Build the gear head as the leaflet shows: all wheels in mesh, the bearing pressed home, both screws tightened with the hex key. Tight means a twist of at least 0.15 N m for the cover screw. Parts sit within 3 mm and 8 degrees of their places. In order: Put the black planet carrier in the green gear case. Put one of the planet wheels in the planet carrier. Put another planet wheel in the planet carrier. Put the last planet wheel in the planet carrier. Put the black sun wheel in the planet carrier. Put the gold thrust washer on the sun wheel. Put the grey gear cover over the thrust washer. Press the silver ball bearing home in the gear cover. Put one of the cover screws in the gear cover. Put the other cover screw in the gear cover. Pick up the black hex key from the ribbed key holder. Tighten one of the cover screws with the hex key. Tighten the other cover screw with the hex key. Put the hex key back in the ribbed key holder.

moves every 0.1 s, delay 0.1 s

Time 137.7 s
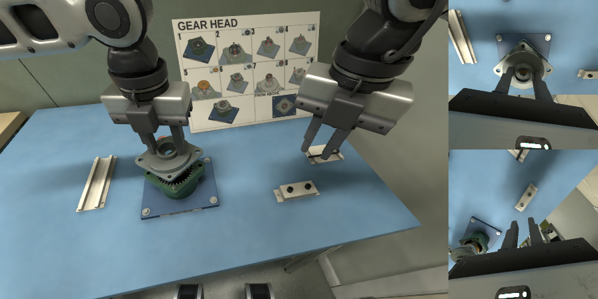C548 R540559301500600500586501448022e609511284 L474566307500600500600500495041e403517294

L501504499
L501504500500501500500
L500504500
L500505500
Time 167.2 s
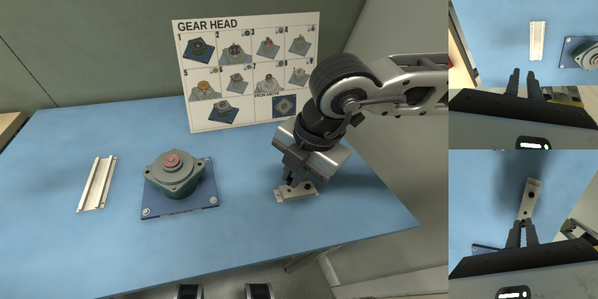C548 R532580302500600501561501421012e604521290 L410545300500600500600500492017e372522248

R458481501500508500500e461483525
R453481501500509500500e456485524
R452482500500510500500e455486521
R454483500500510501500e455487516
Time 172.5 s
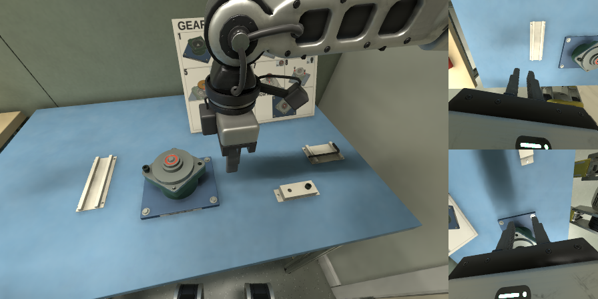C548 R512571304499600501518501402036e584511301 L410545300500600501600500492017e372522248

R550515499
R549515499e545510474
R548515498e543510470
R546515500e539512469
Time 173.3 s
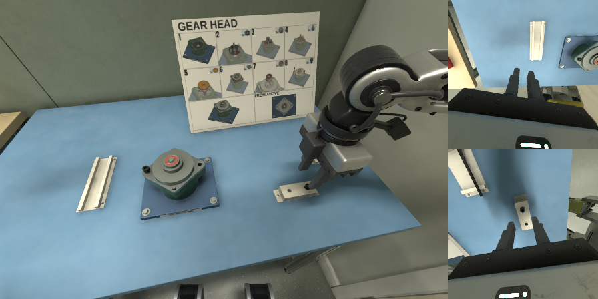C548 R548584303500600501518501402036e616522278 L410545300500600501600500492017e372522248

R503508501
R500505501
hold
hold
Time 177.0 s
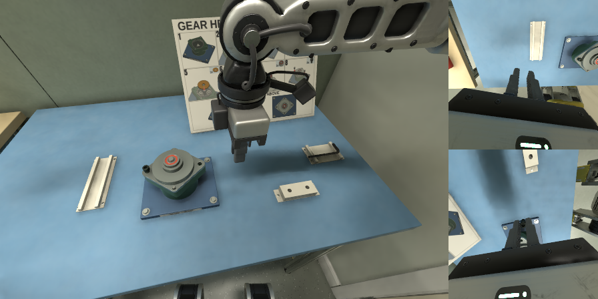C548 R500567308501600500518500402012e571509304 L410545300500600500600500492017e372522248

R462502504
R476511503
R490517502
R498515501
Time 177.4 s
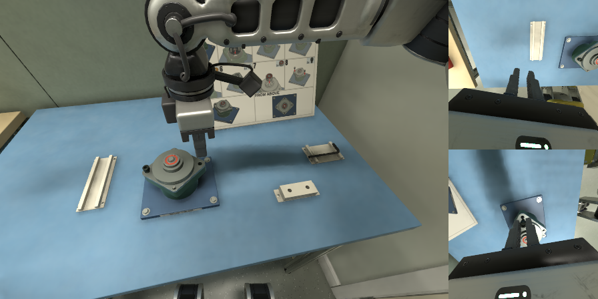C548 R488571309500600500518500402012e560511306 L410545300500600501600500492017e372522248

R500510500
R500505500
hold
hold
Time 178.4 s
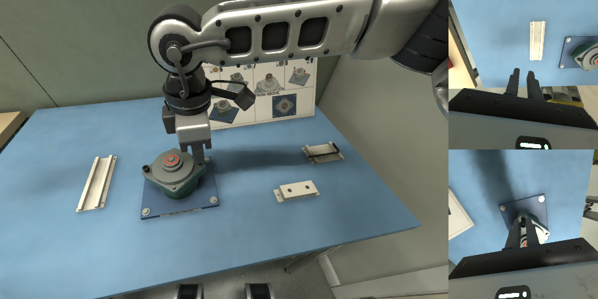C548 R488574310500600500518500402012e559513307 L410545300500600501600500492017e372522248

R500505500
R500504500
R500503500
hold
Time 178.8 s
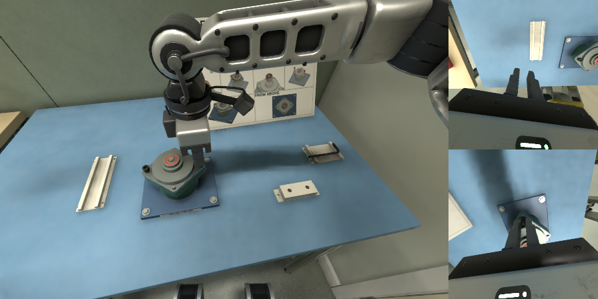C548 R488576309500600500518500402012e559514307 L410545300500600501600500492017e372522248

hold
hold
R500500500500500500514
R500500500500500500508
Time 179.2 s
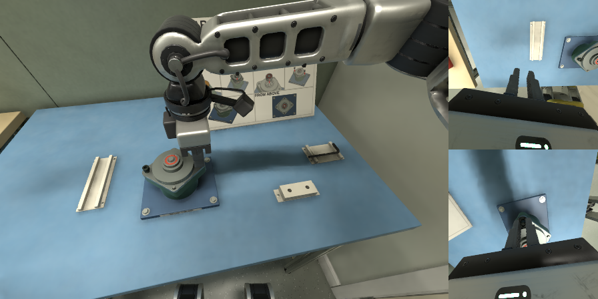C548 R488577309500600500518500402026e559514307 L410545300500600501600500492017e372522248

hold
hold
hold
hold
R501496500
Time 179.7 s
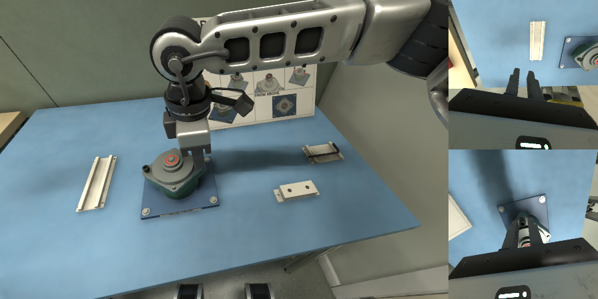C548 R488577309500600500518500402020e559514307 L410545300500600501600500492017e372522248

R501491500500500500506
R501485500
R503481500500500500512
R514484503
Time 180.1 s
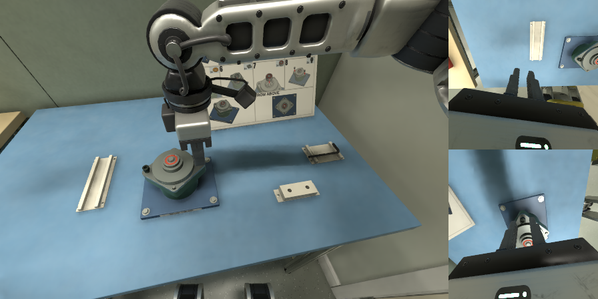C548 R489569310500600500518500402038e560511306 L410545300500600501600500492017e372522248

R527490507
R539498509e537498493
R547505510e544501490
R550509511
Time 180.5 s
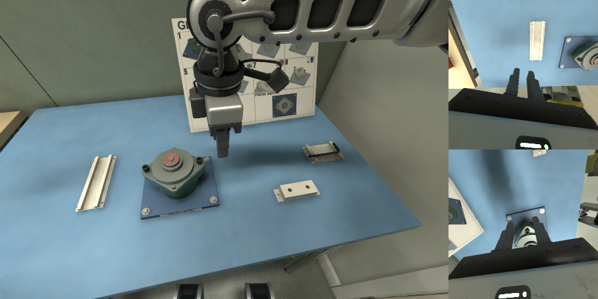C548 R505568313500600500518500402038e576510303 L410544300500600500600500492017e372522248

R550510512
R550510513
R550509512
R550510512
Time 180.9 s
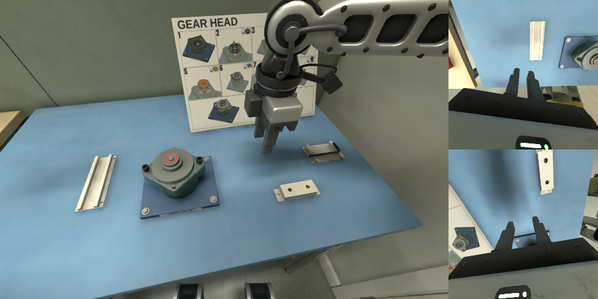C548 R530573319499600500518500402038e595515296 L410544300500600501600500492017e372522248

R550512513
R550512513e531507476
R550512514
R550512514
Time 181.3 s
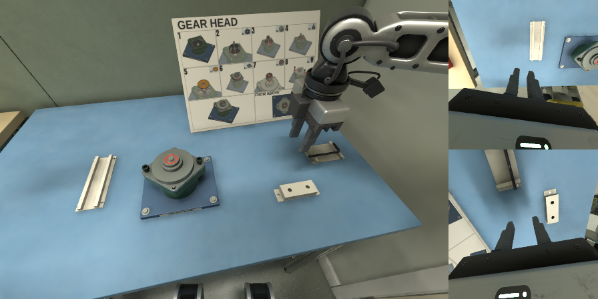C548 R549578324499600500518500402038e609519285 L410545300500600501600500492017e372522248

R548512513
R538512510501499499500
R525513506
R512511503500500500500
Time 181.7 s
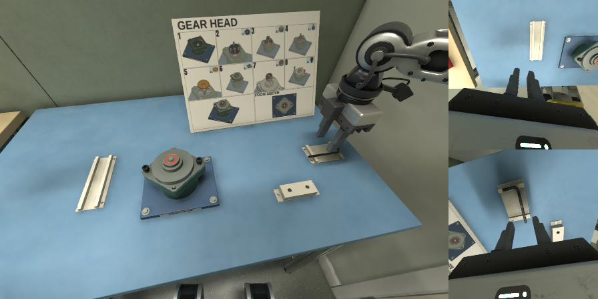C548 R567585329500600501519501402038e616523278 L410545300500600501600500492017e372522248

R503507501
R500504499
R500502499
hold
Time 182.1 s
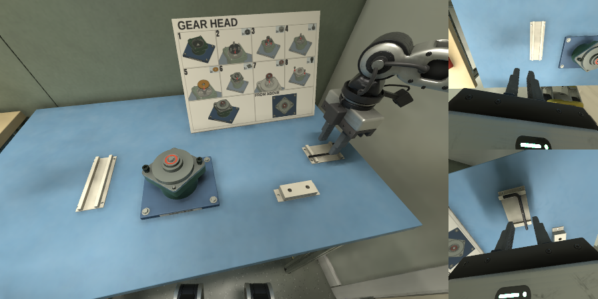C548 R567586329500600500519500402038e617524277 L410545300500600501600500492017e372522248

hold
R499504500
R498509499
R498513498500501500500
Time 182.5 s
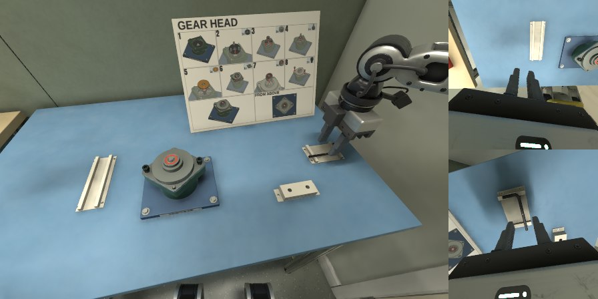C548 R567588329500600500519500402038e617525277 L410545300500600501600500492017e372522248

R498516498
R499516498
R500514499
R501509500
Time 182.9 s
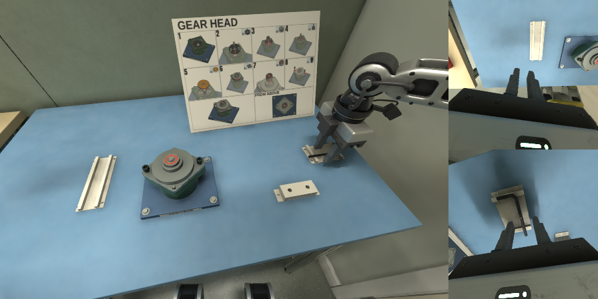C548 R567595328500600500518500402038e616527278 L410545300500600501600500492017e372522248

hold
R500501501
R500500501500500500462
R500500500
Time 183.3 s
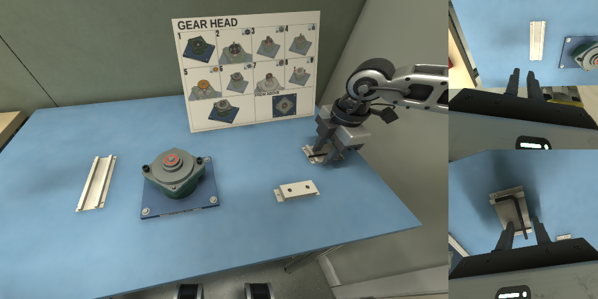C548 R567596328500600500518500402026e616528278 L410545300500600501600500492017e372522248

hold
hold
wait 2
R501495500e500496500 L507499501499500497503
R501490500e501493498 L516499503499501494506
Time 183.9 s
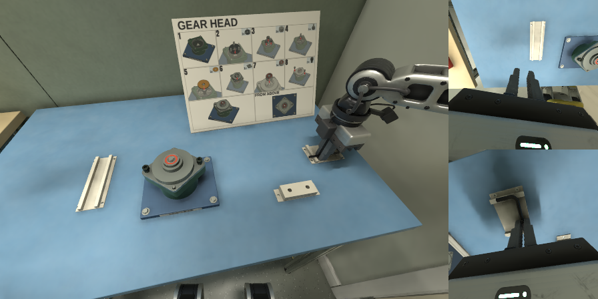C548 R567596328500600500518500402006e616527278 L410545300501600500600500492017e372521248

R501483499 L529500504499501491500
R499477498500502499500 L540499504499501487503e504495512
R494475497499509497500 L546499504498502485500e504492512
R488477495499517496500 L548500503498502484503
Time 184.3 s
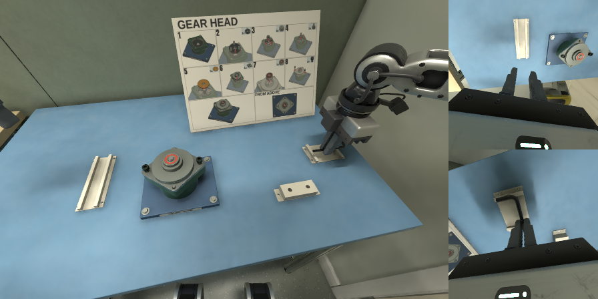C548 R566586327502600500511500401006e616523278 L427544302519598497598481490026e374519254

R480481493498527493500 L549502504498502483500
R473484489497535491500 L551502505498502483504
R468486488497538490500 L549501506499502483500
R467487487497540491500e470485525 L547499506499501483500
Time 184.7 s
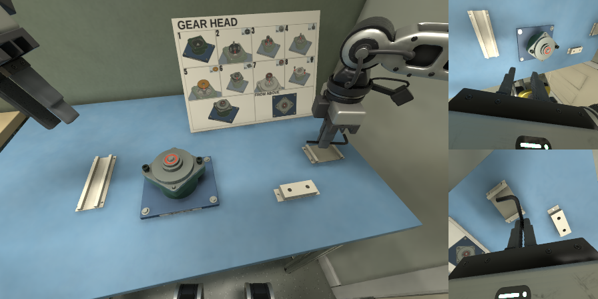C548 R556579323511599494470498405006e607518287 L447545304540592494591460489033e376519261

R466487487495540492500 L546498505498501483500
R466486487494540492500 L543498503498502485500
R467486487492540494500 L532499502499501488500e505500510
R467486487491540495500 L520499501500500492504
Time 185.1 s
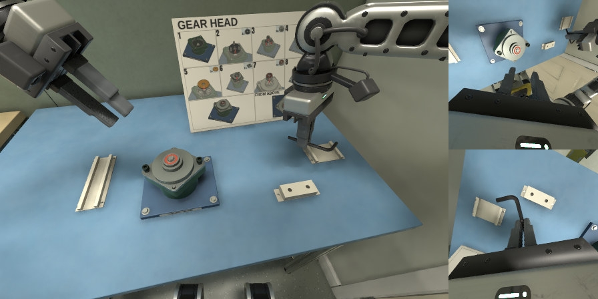C548 R541573318516596477421499439006e594513296 L466544305559580490579440488033e379519267

R465485487491541496500 L509499500
R464485489491540497500 L502500501500500499497
R464487490490540499500
R463488489490540501500e497497501 L500500500
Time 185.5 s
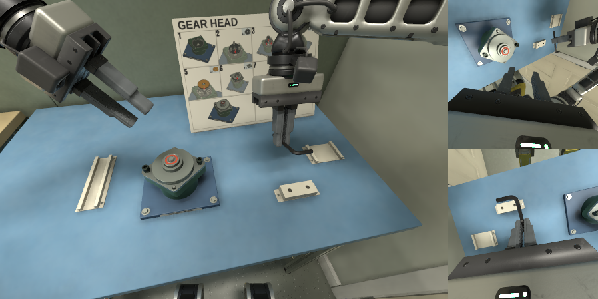C548 R525566313500591459400499497006e587512299 L469544306563577490576436488034e380519268

R463488489490540503500e504496497
R462488489490540505500e509497495
R463489489491540506500
R463491490492540506500
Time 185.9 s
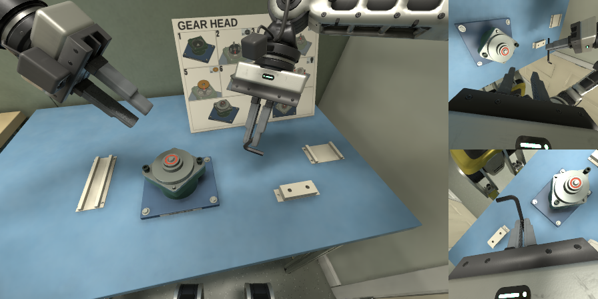C548 R506561308464582456421499562006e590511298 L469544306563577490576436488034e380519268

R462494493493541508500
R462496496495541509500
R464498498497540510500
R465498499498539510500e492463489
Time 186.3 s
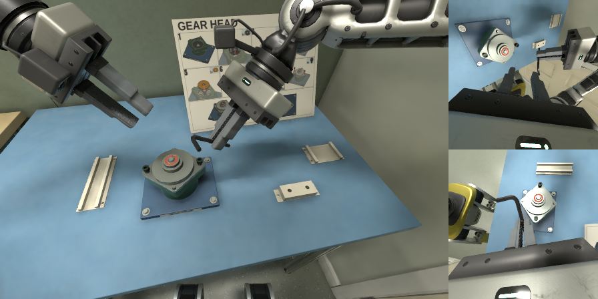C548 R491559306437574477465499594006e594506294 L469544306563577490576436488034e379519268

R470498498498534509500e473442484
R478498498499526507500e457431478
R488499499500516505500
R496500500500508502500
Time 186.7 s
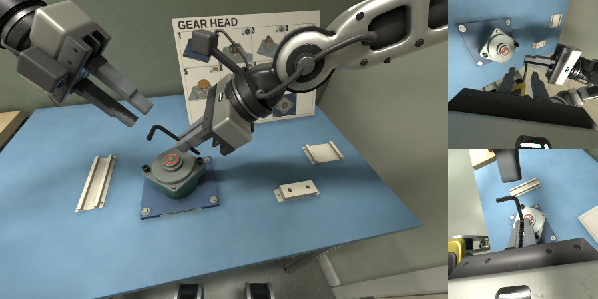C548 R480558306424565510513500599006e579482287 L469544306563577490576436488034e380519268

hold
hold
R500500500
hold
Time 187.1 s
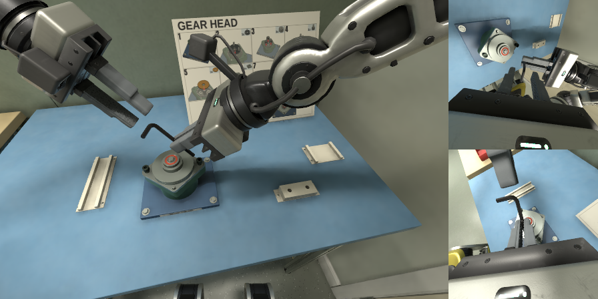C548 R479558306424564511515501599006e577479285 L469544306563577490576436488034e380519268

L501500500
L503503500
L506507500
L509511499
L512513499
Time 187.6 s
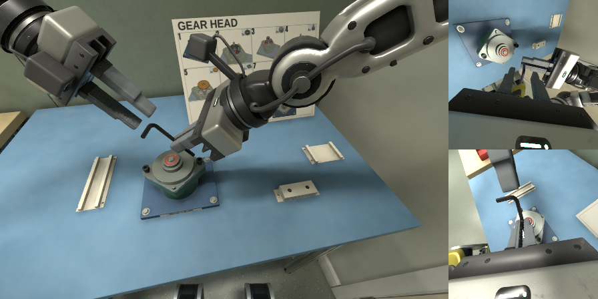C548 R479558306424565511515501599006e577480285 L472547306563577490576436488034e380520269

L512514498
L511514497
L510513498
L509510498
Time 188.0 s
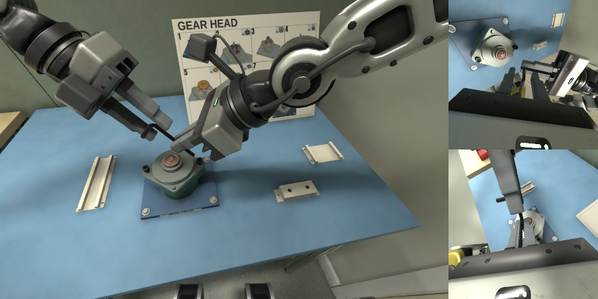C548 R479558306424565511515501599006e577480285 L477553305563577490576436488034e382521272

L506507499
L502505500
L500503500
L500501500
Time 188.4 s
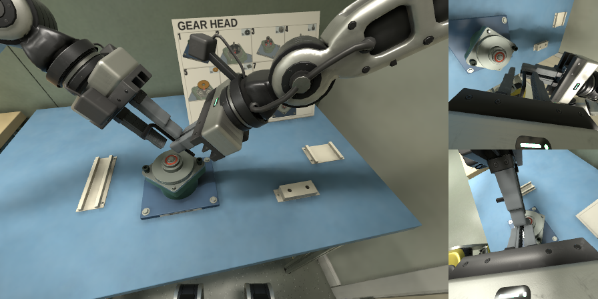C548 R479558306424565511515501599006e577480285 L479555304563577490576436488034e382522273

hold
L500500500501500500466
hold
hold
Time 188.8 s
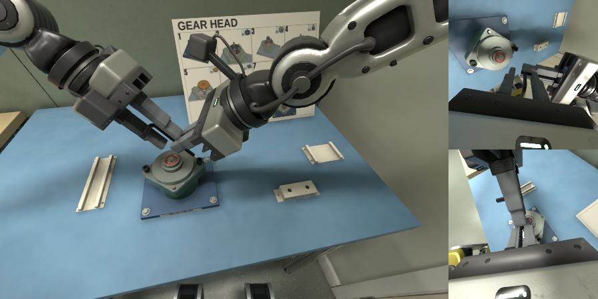C548 R479558306424564511515501599006e577480286 L479555304564576491575436488007e382522273

hold
hold
hold
R501499500500500500524
hold
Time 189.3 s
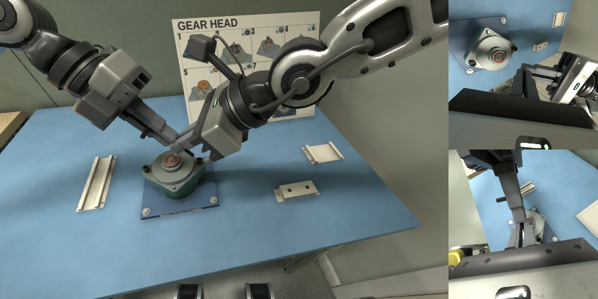C548 R479558306424564511515501599018e577480286 L479555304564576491576436488006e382522273

hold
hold
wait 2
R504497499
R509493498
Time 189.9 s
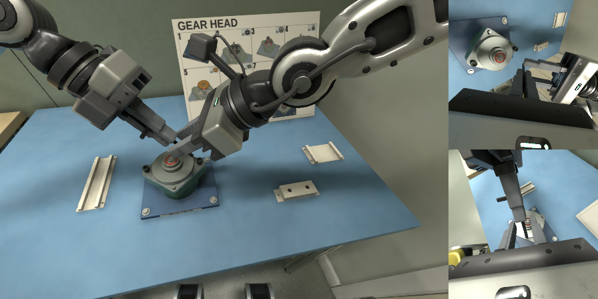C548 R480558306424564511515501599030e579480285 L479556304563577491576436488006e382522273

R517489499
R524487499e531503484
R530488499e536505480 L500499501499499501500
R535491498500500500500e542514479 L498497502499495502500
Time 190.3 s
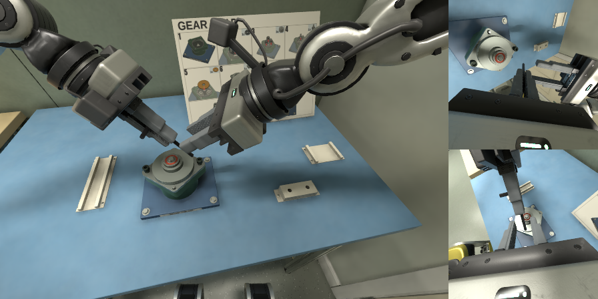C548 R488553305424564511515501599030e592481279 L479555304563577491576436488006e382522273

R540493499e546521477 L496494503500485505500
R542495499e547528475 L492490504499475509500
R542496499e544532472 L489488504497466513500
R543496501e539534469 L486490504496459515500
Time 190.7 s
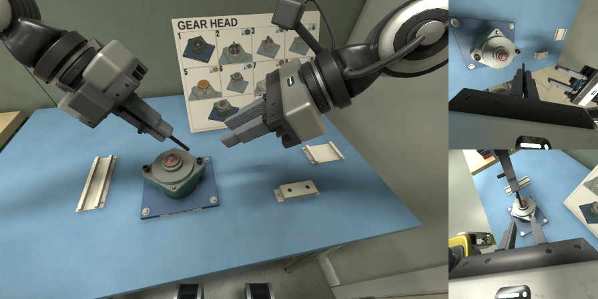C548 R506550304424564511515500599030e613493267 L476552306555583506582444512006e382515271

R542496501e534538469 L485494503494457515500
R538498500e528540472 L485497501491456513500e516470509
R529500501e519533481 L484500500488456512500e518472510
R519500502e510522489 L484502498487456510500e518477511
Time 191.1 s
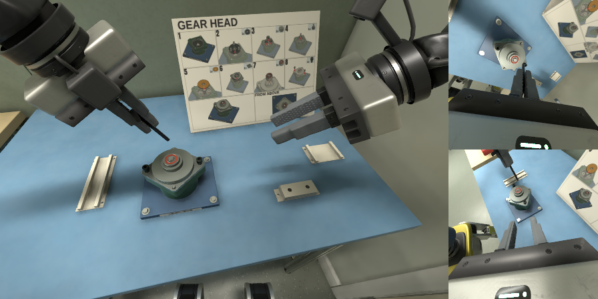C548 R523548304424564511515500599030e625510255 L469550307524594523565466568006e388503274

R509500502 L485502497486456507500e516482510
L487502496485456505500e513487508
L489503496486461503500e509492505
L491503497488468502500
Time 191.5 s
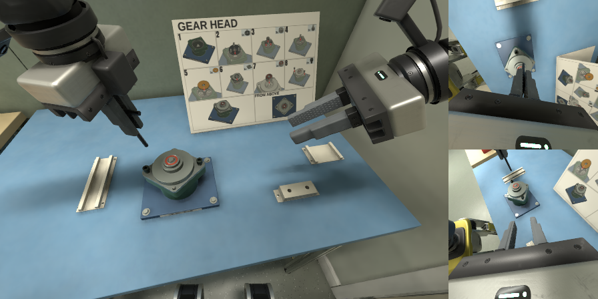C548 R527549305424564511515501599030e626513254 L463551306502599510510490599006e393497277

L495504498492479501500
L498505499496490500500
L500504500499496500500
hold
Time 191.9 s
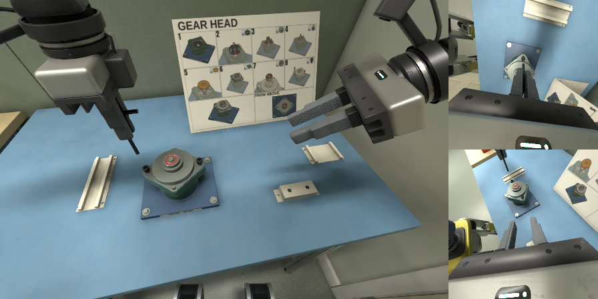C548 R527548305424564511515501599030e626512254 L461553305500600500482500598006e394497278

hold
L500500500
hold
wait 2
L500506499
